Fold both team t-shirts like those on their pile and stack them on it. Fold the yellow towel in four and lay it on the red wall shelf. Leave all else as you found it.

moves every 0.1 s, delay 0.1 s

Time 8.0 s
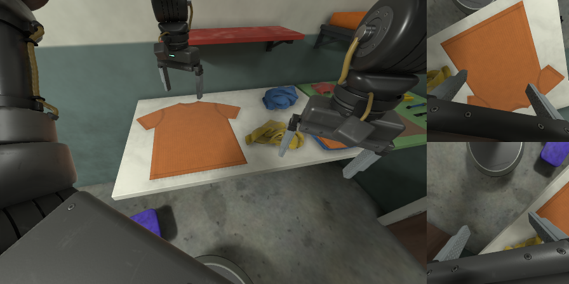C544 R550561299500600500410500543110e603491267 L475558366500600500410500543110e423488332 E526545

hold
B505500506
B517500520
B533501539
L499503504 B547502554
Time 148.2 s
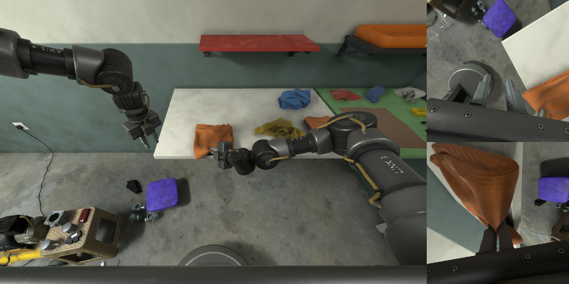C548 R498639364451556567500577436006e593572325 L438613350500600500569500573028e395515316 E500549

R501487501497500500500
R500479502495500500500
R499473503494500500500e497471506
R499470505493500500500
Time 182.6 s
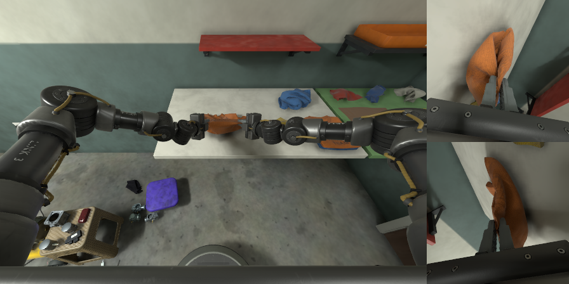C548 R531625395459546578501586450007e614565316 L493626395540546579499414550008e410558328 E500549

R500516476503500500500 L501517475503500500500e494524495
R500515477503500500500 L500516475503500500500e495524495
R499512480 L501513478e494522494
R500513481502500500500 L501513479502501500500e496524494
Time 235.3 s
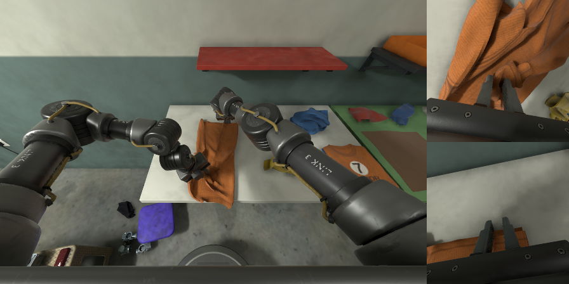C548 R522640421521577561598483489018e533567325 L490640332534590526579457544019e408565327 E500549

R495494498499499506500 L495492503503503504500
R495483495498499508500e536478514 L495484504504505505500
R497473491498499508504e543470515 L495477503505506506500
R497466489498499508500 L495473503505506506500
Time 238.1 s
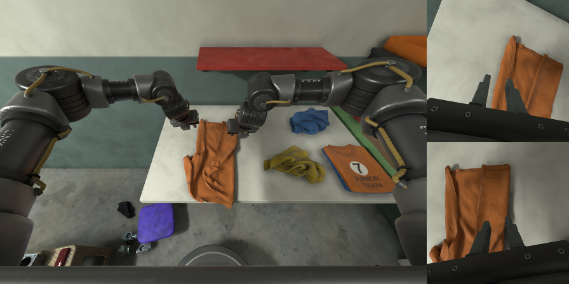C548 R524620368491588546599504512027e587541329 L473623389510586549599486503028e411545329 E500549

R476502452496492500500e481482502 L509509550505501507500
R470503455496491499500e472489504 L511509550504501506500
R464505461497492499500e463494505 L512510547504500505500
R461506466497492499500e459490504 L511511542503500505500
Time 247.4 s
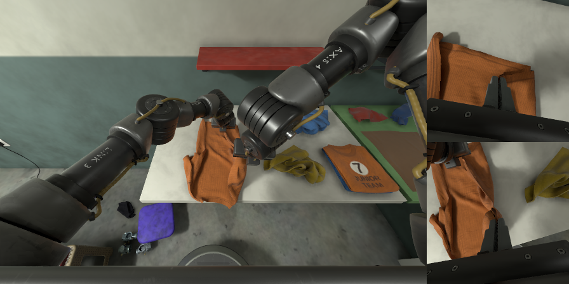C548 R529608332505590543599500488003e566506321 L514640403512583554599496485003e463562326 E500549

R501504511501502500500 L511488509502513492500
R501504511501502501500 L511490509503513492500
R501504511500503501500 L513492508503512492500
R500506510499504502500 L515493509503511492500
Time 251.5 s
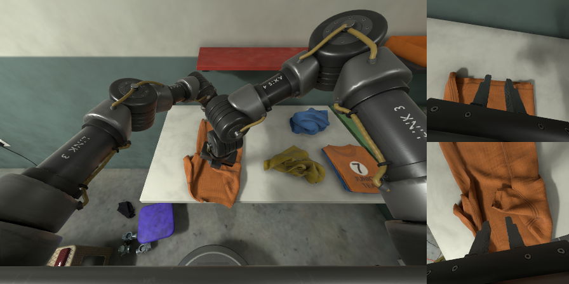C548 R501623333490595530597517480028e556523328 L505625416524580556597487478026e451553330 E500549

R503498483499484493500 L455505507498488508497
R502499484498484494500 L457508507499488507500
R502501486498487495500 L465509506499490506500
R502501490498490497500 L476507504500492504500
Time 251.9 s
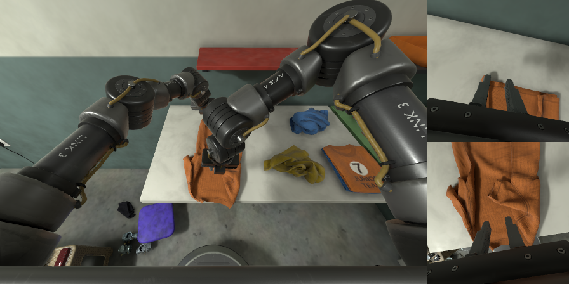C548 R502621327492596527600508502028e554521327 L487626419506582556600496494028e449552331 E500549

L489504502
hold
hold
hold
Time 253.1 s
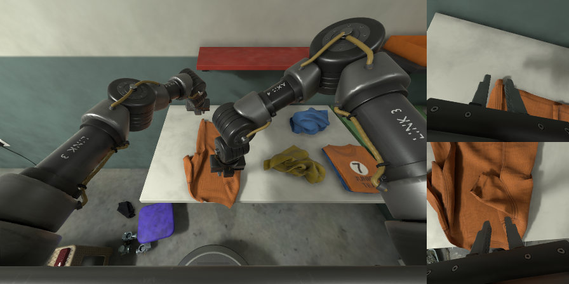C548 R510631327497599517599501510026e559526329 L481627420500582557600500501028e449554331 E500549

R502526499
R502527499
R501521499
R500514500500500500495
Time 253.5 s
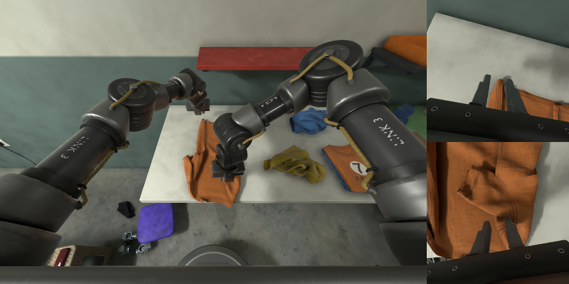C548 R511641327499599515599500510026e559535331 L481627420500583557600500501028e449553331 E500549

R500507500
R501503500500500500489
R503500500
R503499500500500500495
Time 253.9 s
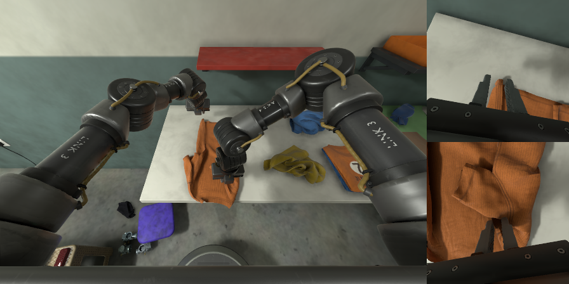C548 R512644327499599515599500510015e559539331 L481627420500582557600500501028e449554331 E500549

R503500501
R503501501500500500497
R504501501
R504501500500500500495
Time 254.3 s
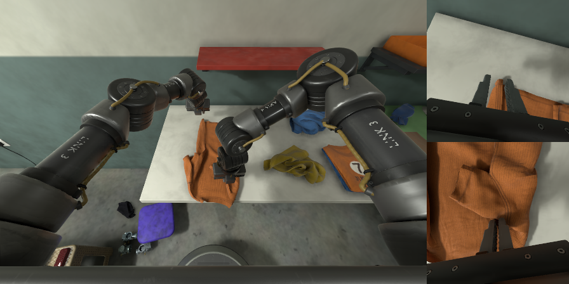C548 R513644327499599515599500510006e560539331 L481627420500582557600500501028e449554331 E500549

R503500500
R502500500
hold
R501500499500499500500
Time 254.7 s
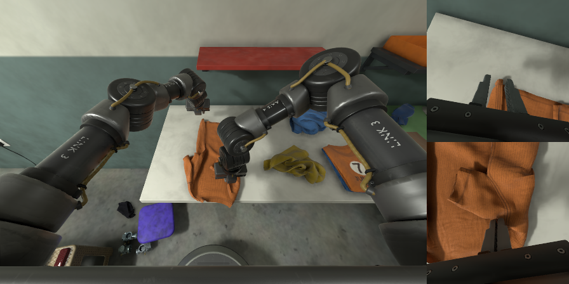C548 R514644327499599515599500510002e561538331 L481627420500582557600500501028e449554331 E500549

R500495498501497500500
R498489497502494501500
R495482494503490501500e496481497
R493478491503487501500e495477496
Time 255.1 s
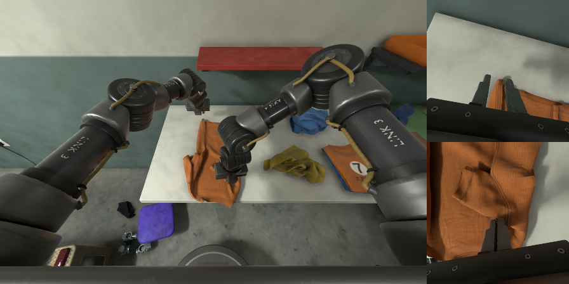C548 R513641326497599516599500516002e562537331 L481627420500583556600500501028e449554331 E500549

R493478490502485500500e496479496
R494481490502485500500
R496485490501484500500
R497488489500484501500
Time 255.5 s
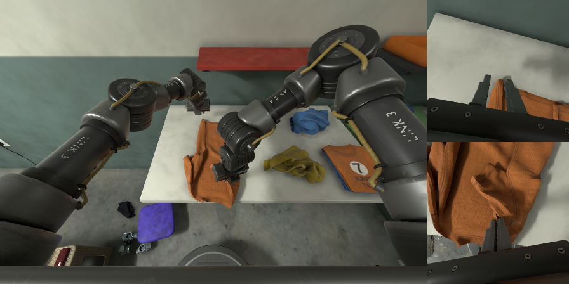C548 R511633323494598519594500535002e560529330 L481627420500583557600500501028e449554331 E500549

R497489488500484500500
R497490488500484500500
R496491488500484500500
R497493489499484500500
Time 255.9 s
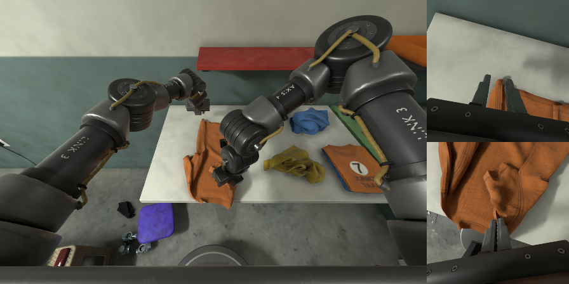C548 R510629318489598517584500554002e561526329 L481627420500582557600500501028e449554331 E500549

R498495491500484500500
R499497492500484500500
R500500491500484500500
R501502490499484500500
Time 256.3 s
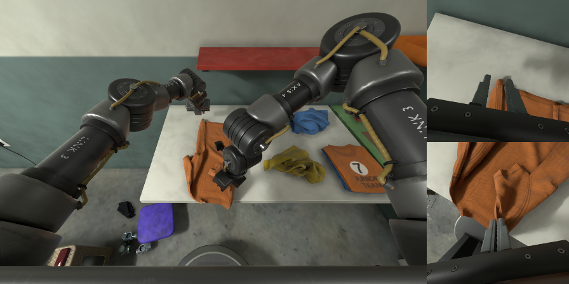C548 R509627315486598514571500571002e563525329 L481628420500583557600500501028e449554331 E500549

R503504491500484500500e507503501
R504504493500485500500
R505505495500488500500
R504505496499491500500
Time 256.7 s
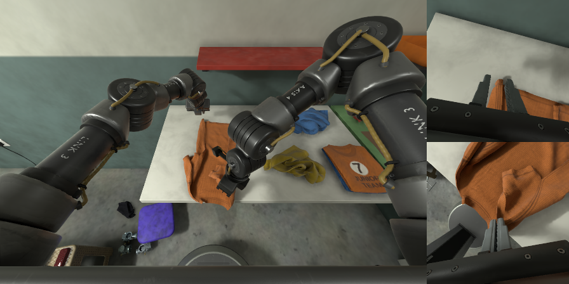C548 R510629312484598511554500584002e565526329 L481627420500583557600500501028e449554331 E500549

hold
R501501500500498500500
R500500500
hold
hold
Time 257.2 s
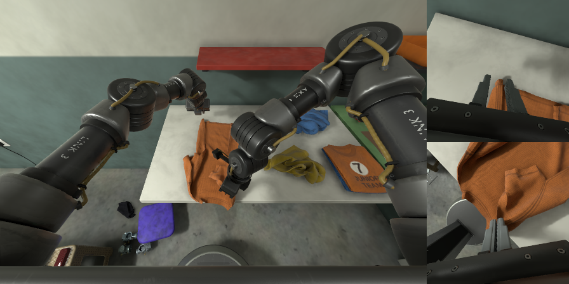C548 R511630311483598509549500587002e568528329 L481627420500583557600500501028e449554331 E500549

hold
R505501500
R510502499
R515504499
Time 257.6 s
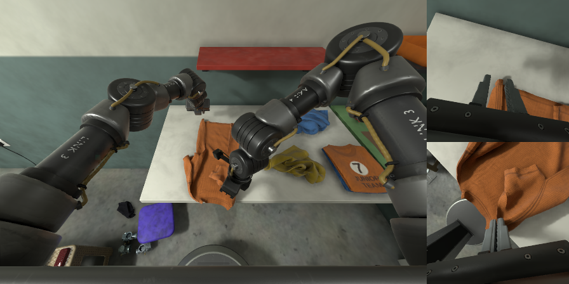C548 R512630311483598510549500587002e568528329 L481627420500583557600500501028e449554331 E500549

R517507499
R513513500
R506518500
R500521501
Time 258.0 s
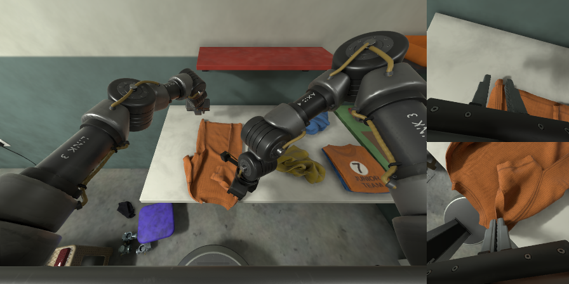C548 R517634311483598509549500587002e574531330 L481627420500582557600500501028e449554331 E500549

R496520501
R494514502
R493509501501500500515
R494504499500500500505
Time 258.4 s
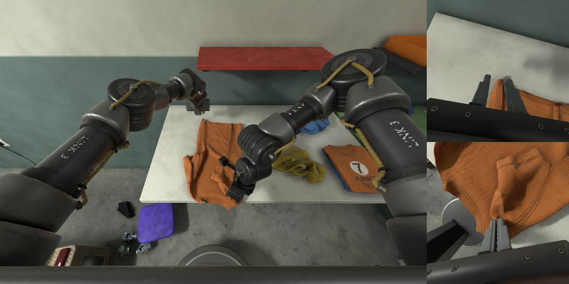C548 R516640311483598509549500587002e573539331 L481627420500583556600500501028e449554331 E500549

R496501496500500500512
R497499495
R498498494501500501510
R496492496501502501500e494490500
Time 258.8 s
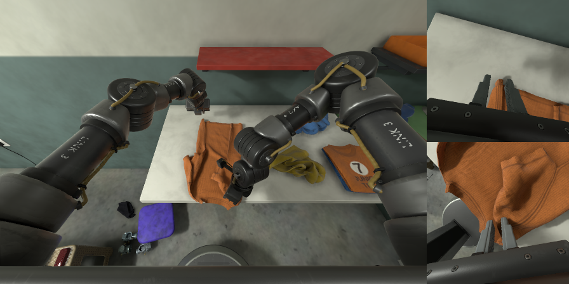C548 R514641310483598510549500587020e570540331 L481627420500583557600500501028e449554331 E500549

R495484497501504502503e492482498
R494473499501505502500
R493468500501506502503
R488467505503508504500 L500499500500502498500
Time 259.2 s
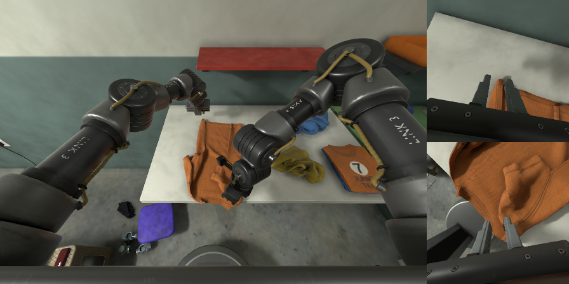C548 R513634309481597512554500584027e568534331 L481628420500583556600500501028e450554331 E500549

R482472511504510505500 L501500500500504495504
R474480523505511506500 L499500501501505493500
R467486534506511506500 L498501501501506491500
R465492540506510506500 L498501501501506491497
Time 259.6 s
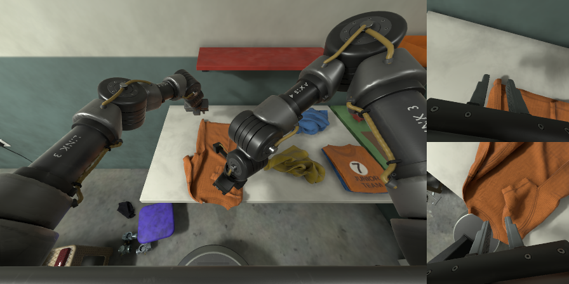C548 R505624315477595520564499577027e565524329 L481628420508582557600494496032e444553332 E500549

R464494540506510506503e484501500 L498500501500506492500
R464496540505510506500e482504500 L500499500500506493500
R463497539506509506500e479506500 L500499499500505493500
R462500538506508505500e477511501
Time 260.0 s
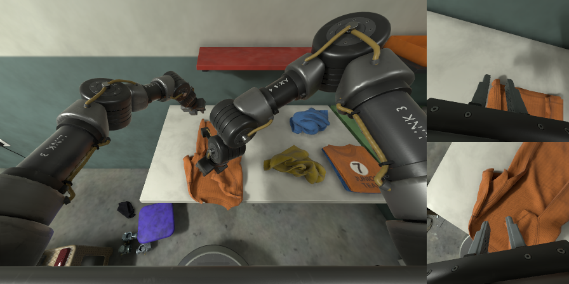C548 R491622331473591530574500567030e559524329 L480627420521580556598483488029e434554332 E500549

R461504537505506504500e476514501 L499501500
R462509535505506504500e472517500 L500502500
R463513532505505504500 L501503500501500500504
R470514524504504503500 L501502501
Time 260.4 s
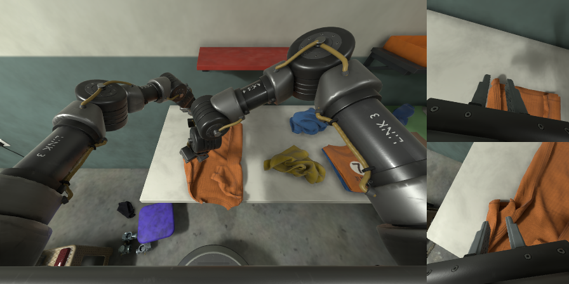C548 R476624345471588539580500560030e549530329 L480628420524580556597481486029e431555332 E500549

R478512517503503502500
R488507509 L500500500500500500497
hold
R501500500501500501500
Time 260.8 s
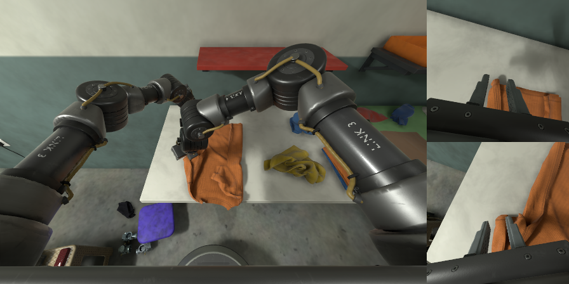C548 R468628351471586542582500557030e541536328 L481629420524579556597480486032e431555332 E500549

L500500500
hold
hold
hold
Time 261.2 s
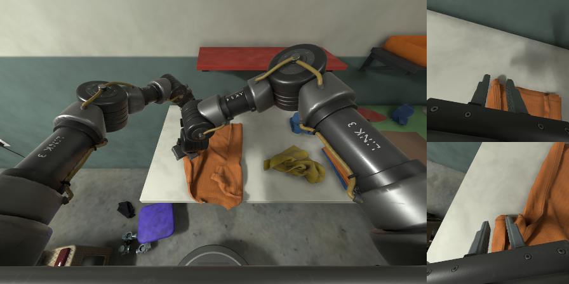C548 R468628351470585543582500557030e542536328 L480629420524579556597481486030e431555332 E500549

R499505500499501499500 L501504500500500500504
R498511501499502499504 L501510500500500500503
R497519503499504499500 L502518500
R496524505498505499500 L502521500500500500504
R496527505498505499500 L504523499
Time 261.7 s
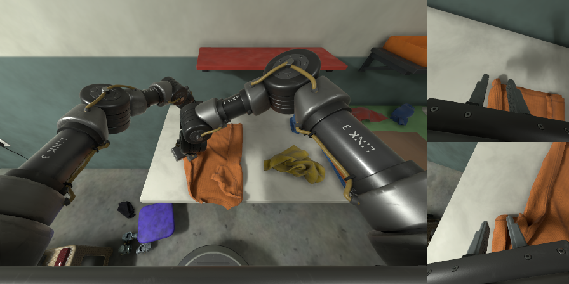C548 R468632352472586543584500555034e539539328 L481632421524579556597481486033e432558332 E500549

R497526505498504499500 L503520499
R499521504499504499500 L502516499
R499515502 L502510499
R499507501500502500503 L501506499500500500504
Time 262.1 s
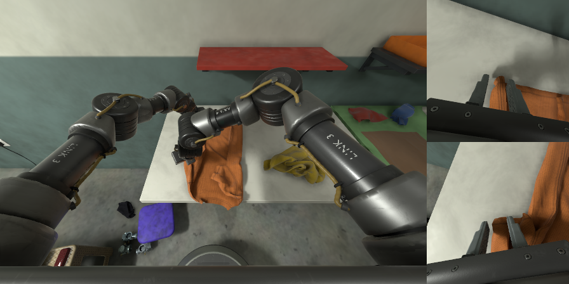C548 R467642353476588542587500550034e535547327 L482640420524579556597480486034e435563331 E500549

hold
R500500500500500500500 L500500500500500500497
R500499500500500500492 L500499500500500500490
hold
